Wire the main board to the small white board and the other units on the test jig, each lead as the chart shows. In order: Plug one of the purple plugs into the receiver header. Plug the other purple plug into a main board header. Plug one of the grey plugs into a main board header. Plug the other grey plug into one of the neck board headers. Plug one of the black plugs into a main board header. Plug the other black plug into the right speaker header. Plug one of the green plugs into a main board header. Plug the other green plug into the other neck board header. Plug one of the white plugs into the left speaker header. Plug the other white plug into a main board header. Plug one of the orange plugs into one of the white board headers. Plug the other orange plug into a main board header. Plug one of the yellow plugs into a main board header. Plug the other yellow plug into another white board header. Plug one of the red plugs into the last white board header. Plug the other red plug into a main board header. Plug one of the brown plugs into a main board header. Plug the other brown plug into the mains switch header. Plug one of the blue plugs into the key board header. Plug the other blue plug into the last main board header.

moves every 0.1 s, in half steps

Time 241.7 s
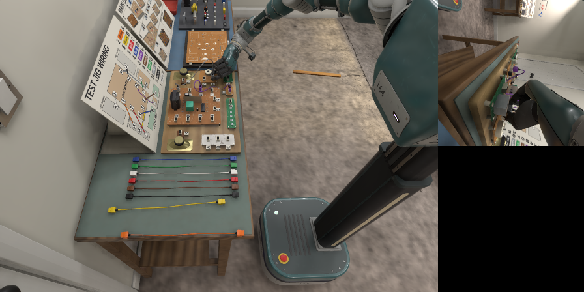C555 R498684467418553480517489402002t517535624i516560625m507545563r490543556l478542551e567598461

R501498495508496502500
R502496496507496500500
R502496496507498500500
R502496496508498502500t505523491i504478491
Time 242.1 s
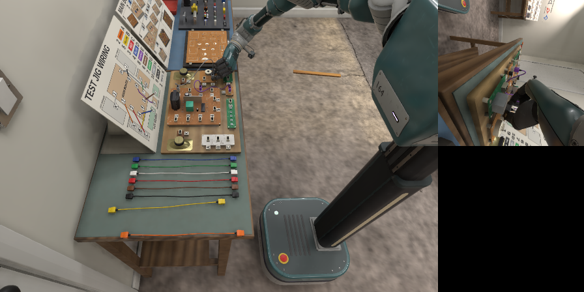C555 R498683467418553481520495402002t518535624i516560625m507545563r490543556l478542551e568595463

R502496496
hold
Rt502523490i500476489
hold
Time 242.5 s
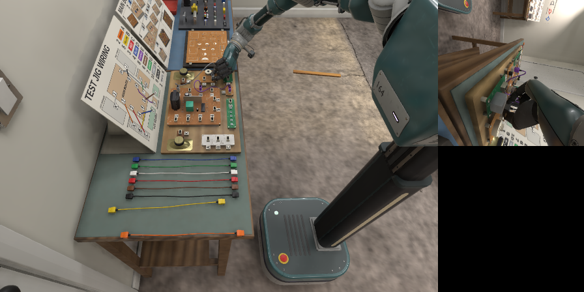C555 R498683467418553481520496402002t518535624i520560625m507545563r490543556l478542551e568594463

hold
hold
Rt504523491
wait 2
R502496499
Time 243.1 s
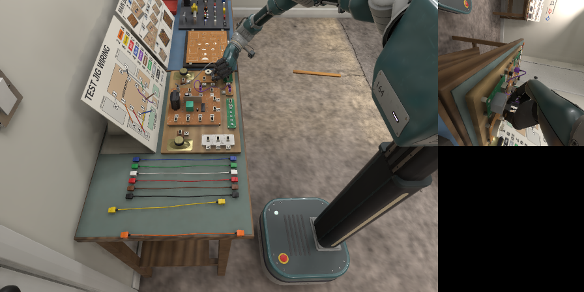C555 R498683467418553481520496402002t518535624i520560625m507545563r490543556l478542551e568594463

R502494499
R502494499
hold
hold
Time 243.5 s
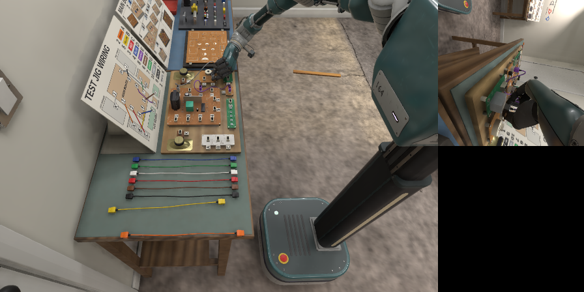C555 R497683467418553481520496402002t519535624i520560625m507545563r490543556l478542551e568594463

hold
hold
hold
hold
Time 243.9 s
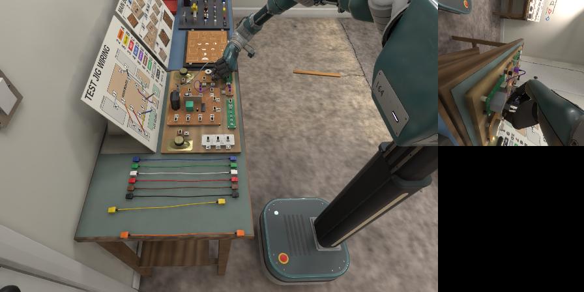C555 R497683467418553481520496402002t520535624i520560625m507545563r490543556l478542551e568594463

Rt502512496i499487495
Rt499500500i500499500
Rt500499500i501501500
Rt500499500i501501500
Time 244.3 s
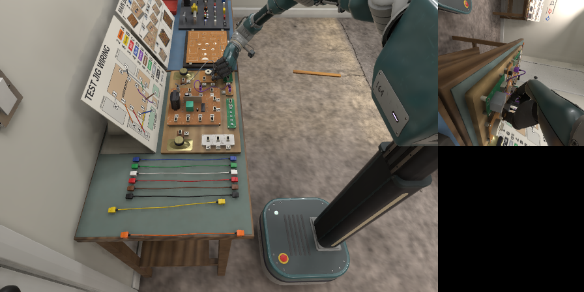C555 R498682467418553481520496402005t520533624i520562626m507545563r490543556l478542551e568593463

Rt500498500i500501500
Rt500497500i500502500
Ri501503500
hold
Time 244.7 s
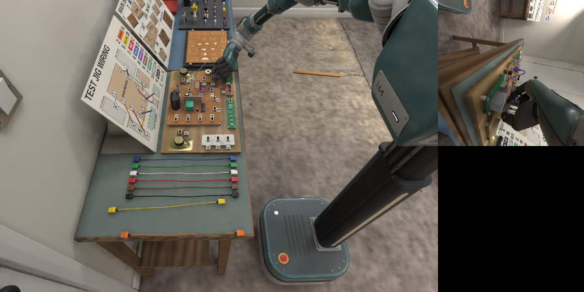C555 R497682468418553481520496402009t520531624i521565626m507545563r490543556l478542551e568593463

Rt498497500i498500500m500499504r500500503l500500502
Rt497498500i497500500m500498507r500499504l500499503
Rt497498500i497500500m500498507r500498507l501497504
Rt497499500i497500500m499500506l501498505
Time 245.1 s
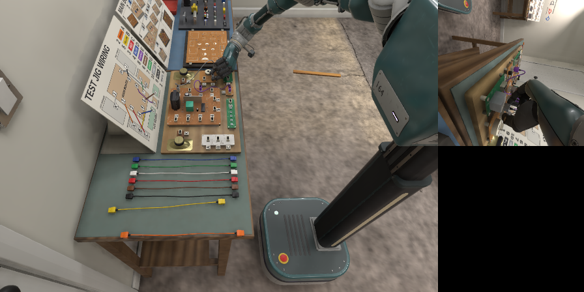C555 R497682467418553481520496402011t517528624i518566626m507542570r490541562l479539555e568593463

Rm499501505r500501503l500500503
Rr500500502l500500503
Rr500500502
R506492499
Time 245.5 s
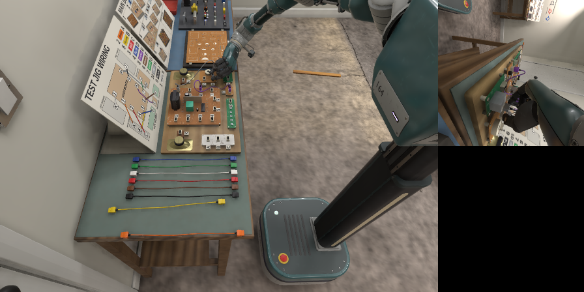C555 R498682467418553481520496402012t515528624i516566626m506543574r490541565l479539559e568593463

R513484499i499500499r500499501l500500501
R519478501r500499501
R522476501
R522476501
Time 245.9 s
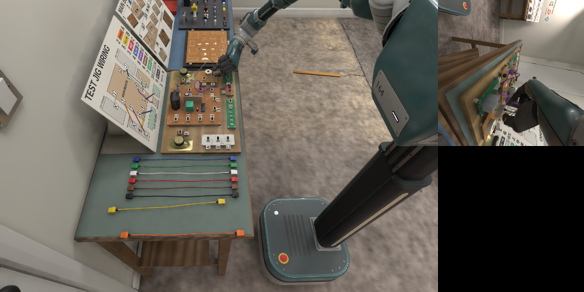C555 R501678468418553481520496402012t515528624i515565625m506544574r490540566l478539559e572589466

R522478501
R516482500
R509490499
hold
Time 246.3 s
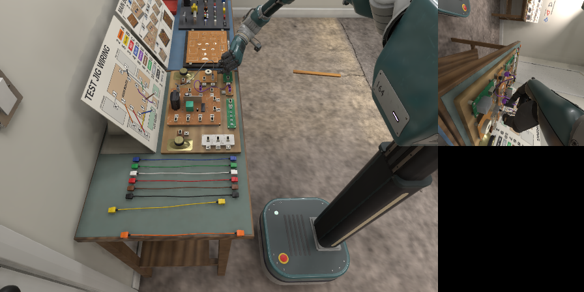C555 R504676469418553481520496402012t515528624i515565625m506544574r490540566l478539559e576585468

hold
R506492494501502497500
R513484490502502496500
R518474487503504494500
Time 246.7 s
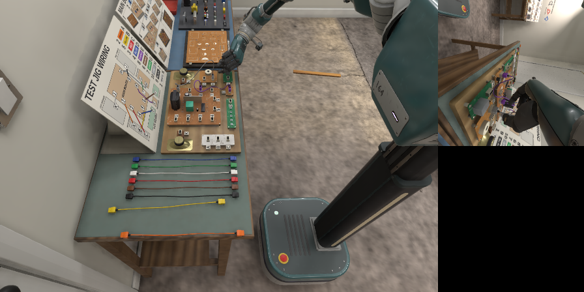C555 R505674468419555483519497402012t515528624i515565625m506544574r490540566l478539559e578583469

R522468483504506491500
R525462479505506488500
R526456473504508486500
R524448465504508484500
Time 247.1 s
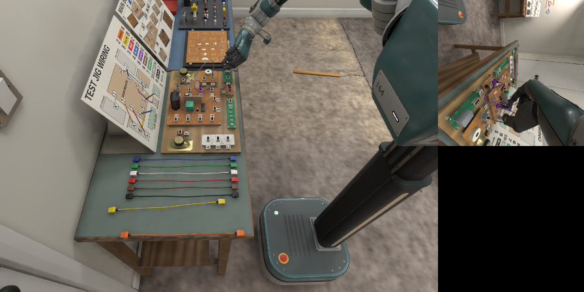C555 R510666463423563489512498401012t515528624i515565625m506544574r490540566l478539559e590574471

R521442456505508481500
R513442451504508479500
R508442449502506480500
R500446447501506478500
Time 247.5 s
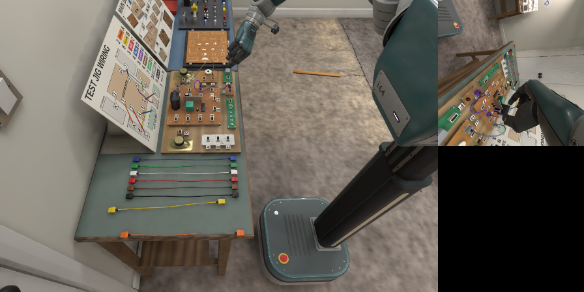C555 R513653453433574496507500400012t515528624i515565625m506544574r490540566l478539559e603566471

R493448444501506478500e515490498
R490454439500504477500
R487458438500504477500
R490466434501504474500
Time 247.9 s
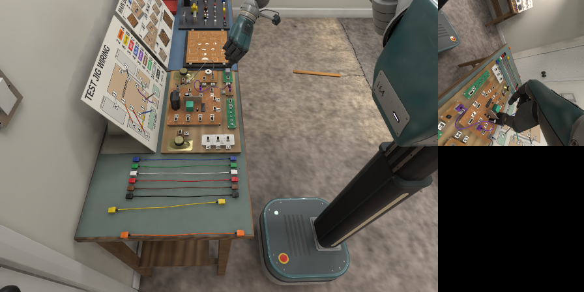C555 R511644440447585499504501400012t515528624i515565625m506544574r490540566l478539559e604564471

R490472430501504474500
R489476428500502477500
R488480426500502477500
R489486425499502475500
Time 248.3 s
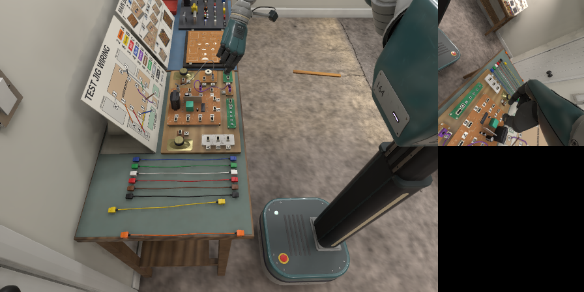C555 R508640425464593500502501400012t515528624i515565625m506544574r490540566l478539559e597566472

R488492424499500475500
R487494422501500474500
R487494422501500474500
R488496424499502475500
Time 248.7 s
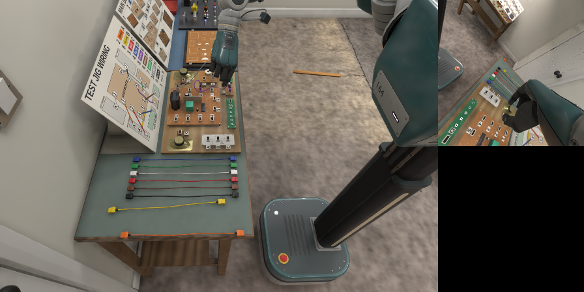C555 R506639409483598500502501400012t515528624i515565625m506544574r490540566l478539559e582575470

R490500423499502475500e427528482
R493504423500500477500
R496506426501500478500
R502514427500500477500
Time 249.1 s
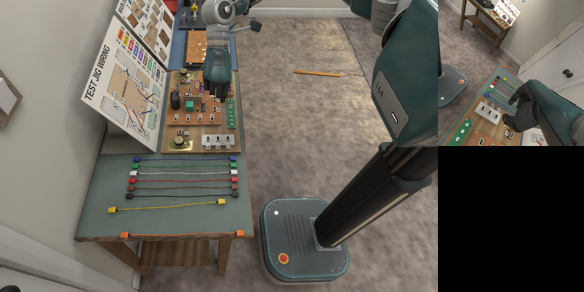C555 R505641392501600501502500400012t515528624i515565625m506544574r490540566l478539559e566581466

R502520427501500478500
R505524428500500479500
R507526429500500479500
R508532431500500479500
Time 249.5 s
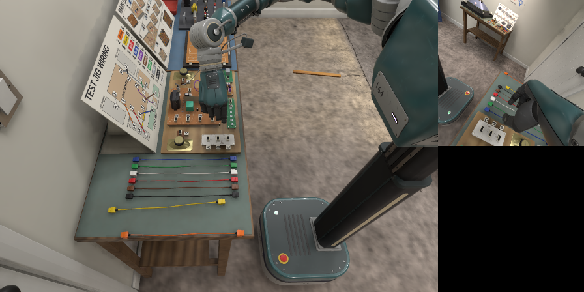C555 R506646377517598501502500400012t515528624i515565625m506544574r490540566l478539559e553587458

R509534432501500481500
R512534433501500481500
R512534433501500481500
R512534433501500481500
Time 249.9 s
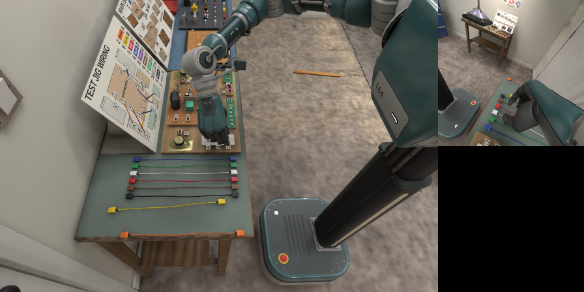C555 R508654363532595501502501400012t515528624i515565625m506544574r490540566l478539559e542594448

R512532433501500481500
R511534436501502481500
R511540438501502481500
R511546443499500482500
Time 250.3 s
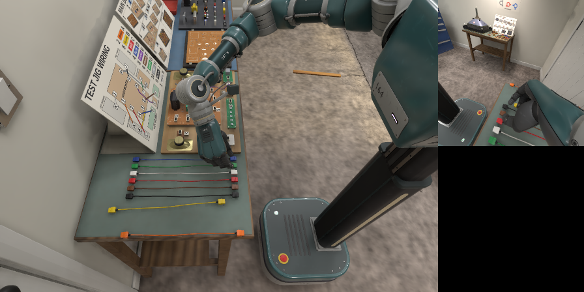C555 R511662349546589501502501400012t515528624i515565625m506544574r490540566l478539559e534601436

R513548446500500484500
R512554454499500487500
R511556459500500488500
R512556468501500490500
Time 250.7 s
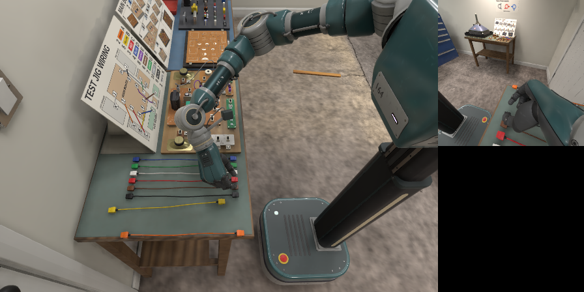C555 R513674339556583502502500400012t515528624i515565625m506544574r490540566l478539559e531609425

R511552475500500493500
R508544482
R507538484499500498500
R504528491
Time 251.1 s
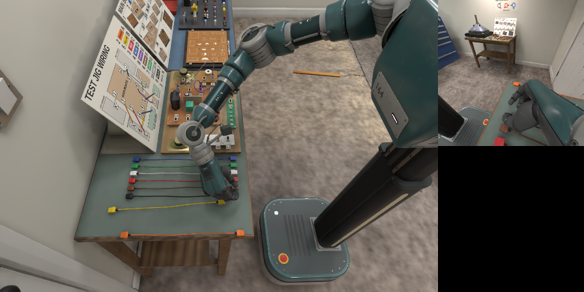C555 R515683336559581501502500400012t515528624i515565625m506544574r490540566l478539559e531615418

R501520495
hold
R503502498502500499500
hold
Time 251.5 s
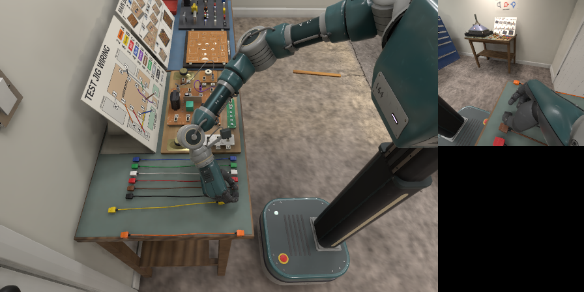C555 R515685336559581502502501400012t515528624i515565625m506544574r490540566l478539559e531617416

hold
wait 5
R499500498
hold
hold
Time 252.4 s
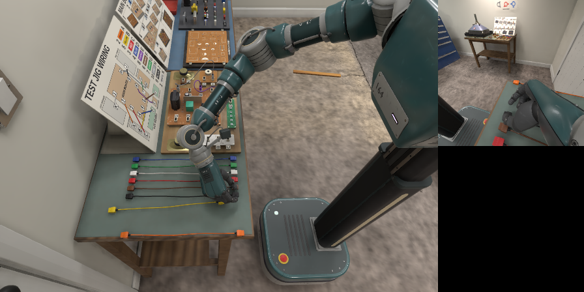C555 R515685335559581502502501400012t515528624i515565625m506544574r490540566l478539559e531617416

hold
R502502499
R502506499
R501508497
R501508497
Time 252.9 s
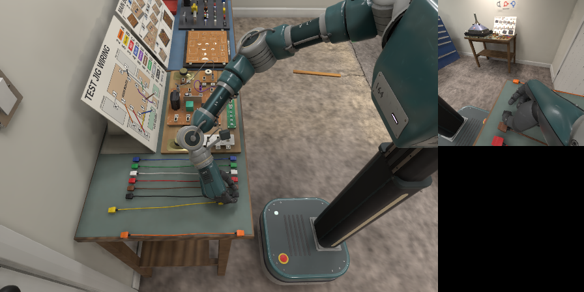C555 R514687335559581502502501400012t515528624i515565625m506544574r490540566l478539559e531617415

R499508498
R499506498
R501506497
R502506496
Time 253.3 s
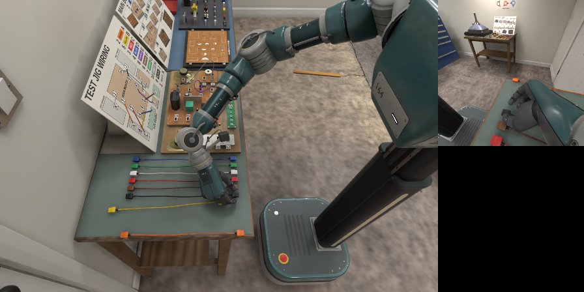C555 R514688335559581502502501400012t515528624i515565625m506544574r490540566l478539559e531618414

R502508496
R501508497
R501508497
R502508496
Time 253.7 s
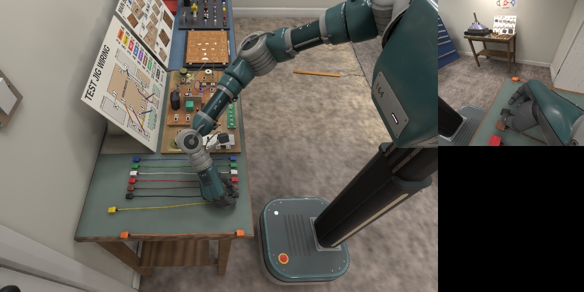C555 R514690335559581502502501400012t517527624i515565625m506544574r490540566l478539559e531618413

R502498499t498500500
Rt497501500
Rt497501500
R503500498
hold
Rt498501500
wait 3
Rt498502499
hold
hold
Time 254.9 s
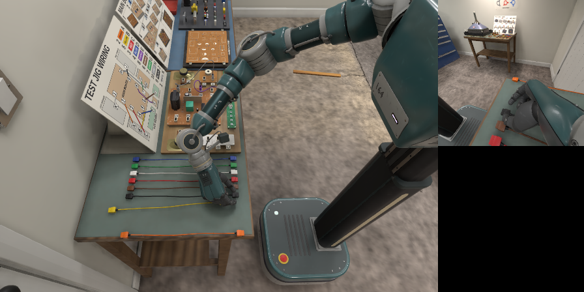C555 R514689335559581502502501400012t515528624i515565625m506544574r490540566l478539559e531618413

R501498497
R501496495
R500498493
R500498493
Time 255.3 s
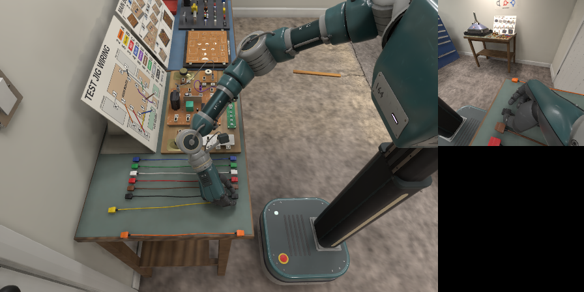C555 R513689334559581502502501400011t514529624i515565625m506544574r490540566l478539559e531618413

R503498494t501500500
R503500494t501499500
R503502498
R501502502
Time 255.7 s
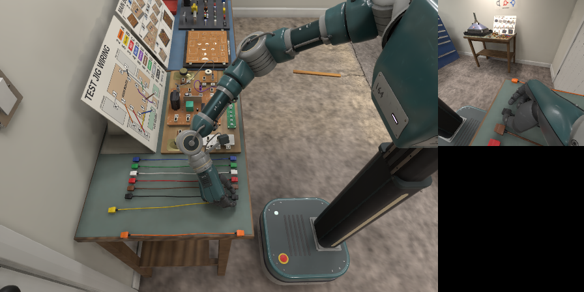C555 R514689334559581502502501400012t514528624i515565625m506544574r490540566l478539559e531618412

R502500503
R504500502
R503500501
hold
hold
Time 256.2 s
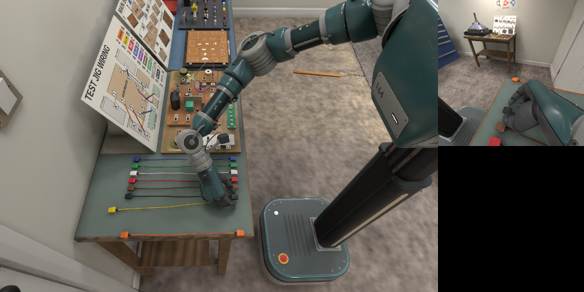C555 R514689334559581502502501400012t514528624i515565625m506544574r490540566l478539559e531618413

hold
R502502499
R502504499
R502504499
R501504497
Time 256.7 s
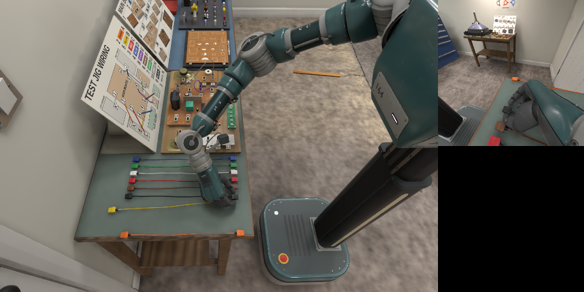C555 R514690335559581502502501400012t514528624i515565625m506544574r490540566l478539559e531619413

hold
R502502499
hold
R502500499t500501501
Rt500503500i500498500
Rt500510498i501491498m500500498r500500498l500500498
R503500498t501516495i502485496m500500497r500500497l501500497
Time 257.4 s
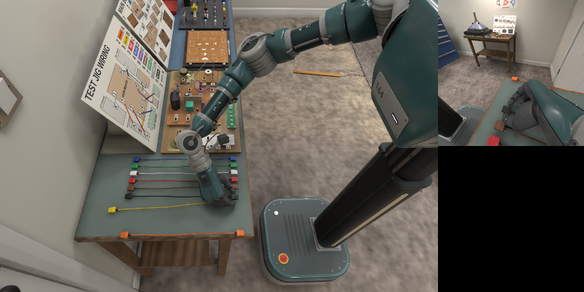C555 R513690335559581502502501400008t516531624i516563625m506543573r490540565l478539559e531619412

Rt501515495i502486495m500500497r500500497
Rt501513496i502488496m500500497r500500497l501501497
Rt501509497i502490497m500500497r500500497
Rm500500497r500500497l500500498
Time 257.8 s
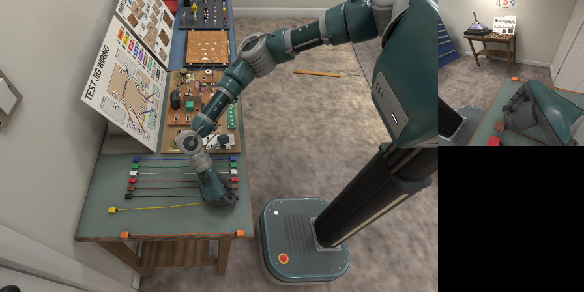C555 R513690335559581502502501400003t515534623i516560624m506544569r490540561l479540555e531619412

Rt501512496i501488496m500500497r500500497l500500498
Rt501513496i501487496m500500497l500500498
Rt502513496i502487496m500500497r500501497l500501498
Rt502514496m500500497
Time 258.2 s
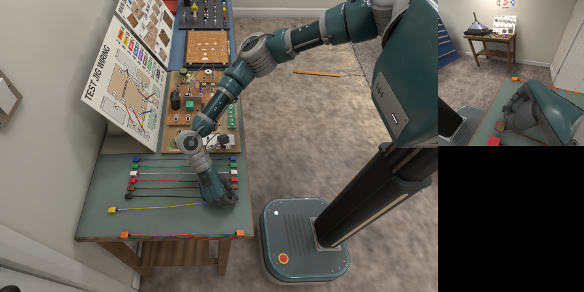C555 R513690335559581502502501400003t515534623i516559624m506544566r490540558l479540553e531619412

hold
Ri502487495m500501498r500501499l500501499
R503496498
R503490498
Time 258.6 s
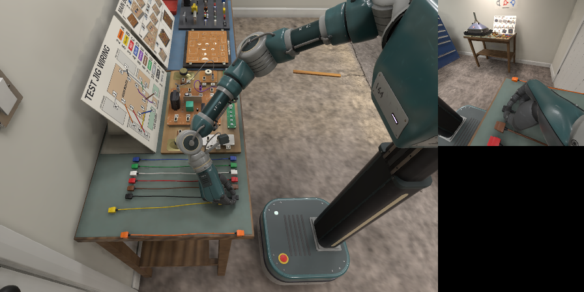C555 R514690334559581502502501400003t515534623i516559624m506545563r490541557l478541551e531619412

R509488499r499501499
R516488500
R523492500
R528496500499500503500
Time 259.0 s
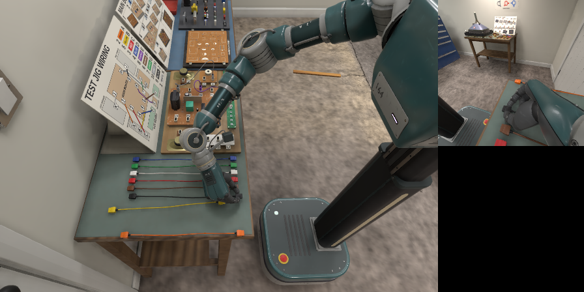C555 R517688335559581502502501400003t515534623i516559624m506545563r490542556l478542551e532618416

R531500501
R531502501
R531500501t502512496i502489496r500501500
R531500501t502507498i501494498
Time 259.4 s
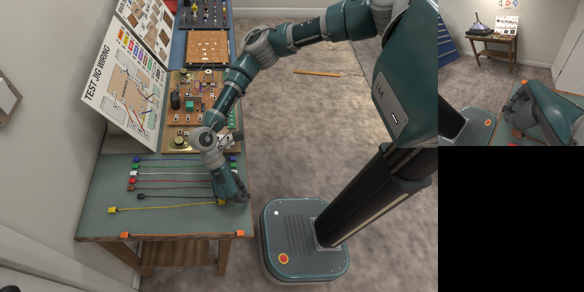C555 R523688335558581501502500400003t515534623i516559624m506545563r490543556l478542551e534618420

R531502501499500503500t501504499i500496499
R531506501500500507500
R530508499500502512500
R530510499499502514500t500505499i501494498m500500501
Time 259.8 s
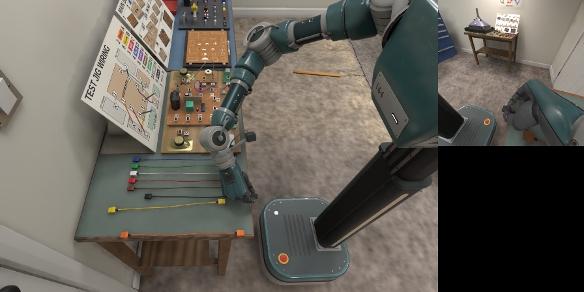C555 R529690336553585501501500400004t516533624i516560625m506545563r490543556l478542551e536618424

R525512499499500514500
R518510499499500510500
R508504498501500506500
hold
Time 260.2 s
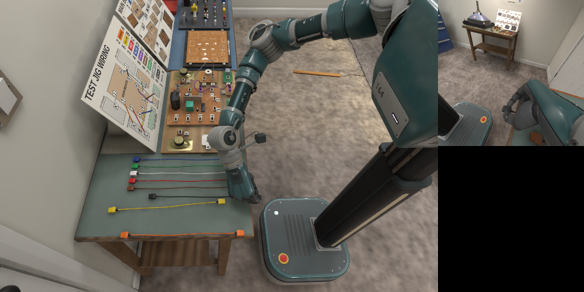C555 R532692336547588501502500400004t515533624i516560624m506545563r490543556l478542551e538618427

R503500498
R503500498
hold
hold
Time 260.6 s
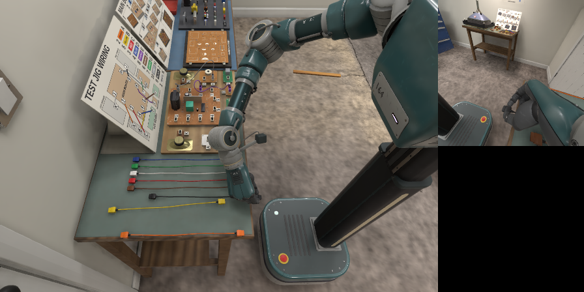C555 R532692336547588501502500400004t515533624i516560624m506545563r490543556l478542551e538618427

Rt500504499i500497499
Rt500501500i500499500
Rt500499500i500501500
Rt500498500i500501500
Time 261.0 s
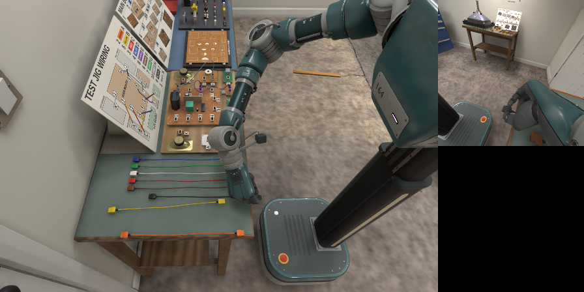C555 R532692336547588501502500400006t515532624i516561625m506545564r490543556l478542551e538618427

Rt500498500i500502500
Rt500497500i500503500
Rt500496500i500503500m500500502r500499502l500499501
Ri499503500m500501504l500499503
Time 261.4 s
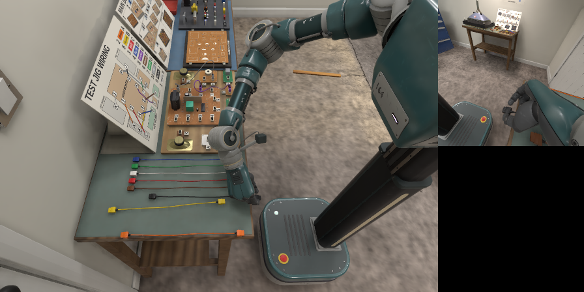C555 R532692336547588501502500400012t515528624i516564625m506545565r490542557l478541552e538618427

Ri499503500m500499506r500498506l500499503
Rt500499500m500500504r500499504l501499506
hold
Rm500499504r500500502l501499504
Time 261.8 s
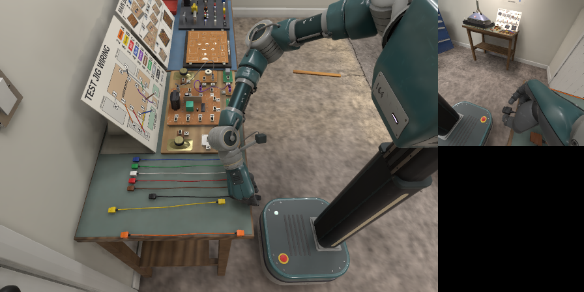C555 R532692336547588501502500400014t515527624i515567625m506544569r490541562l479540558e538618427

Rr500500502l500500502
Rm500499504r500500502
Rr500500502l500500501
Rr500500502
hold
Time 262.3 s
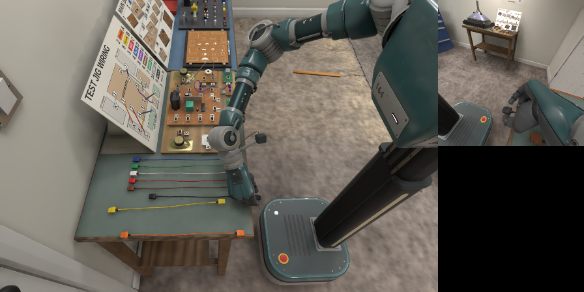C555 R532692336547588501502500400013t515527624i515567625m506543574r490541565l479539560e538618427

hold
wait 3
R502504499
R501508497501500497500
R501512497
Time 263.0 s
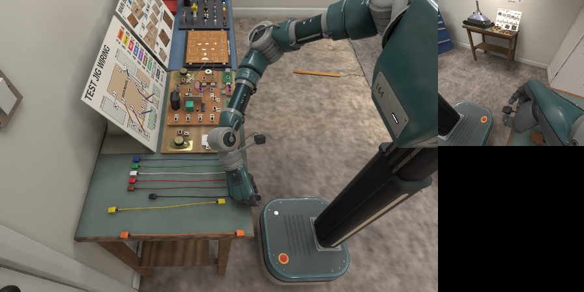C555 R532693335548588501502500400013t515527624i515567625m506543574r490541566l479539560e538618426

R499512498501502497500
hold
R502502499502500499500
hold
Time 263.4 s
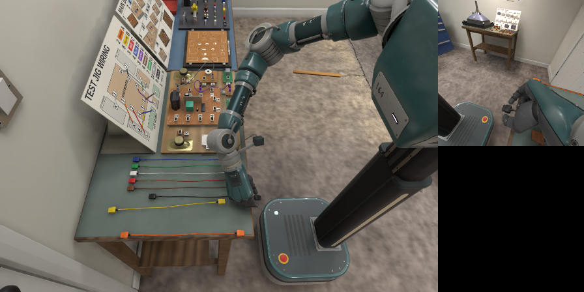C555 R532694336549587501501501400013t515527624i515567625m506543574r490541566l479539560e538619425

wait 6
Rt500504500i500497500
hold
Rt500504500
Rt500504500i500497500
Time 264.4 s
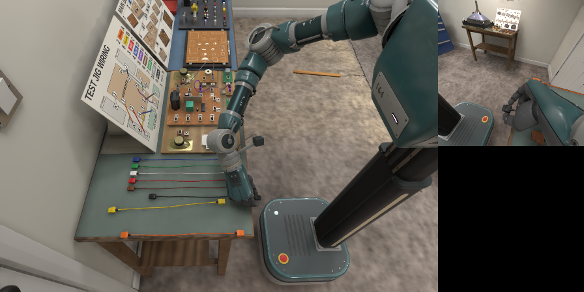C555 R532694336549587502501501400009t515530624i515565625m506543574r490541566l479539560e538619425

hold
Rt500504500i500497500
Rt500504500i500497500
Rt500499500i501496500
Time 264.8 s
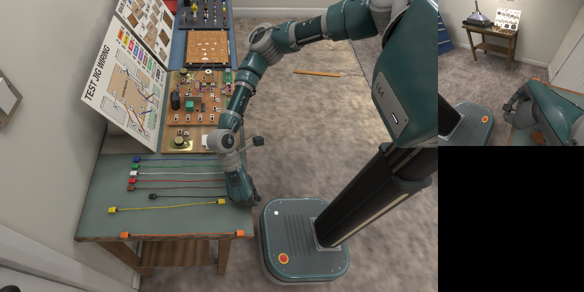C555 R532694336549587502501501400004t515534624i515563625m506543574r490541566l479539560e538619425

Rt500502499i500497499
Rt501507498i501494498m500500498r500500498l500500498
Rt501511497i501493498m500500497r500500497l501500497
Ri501493498m500500497
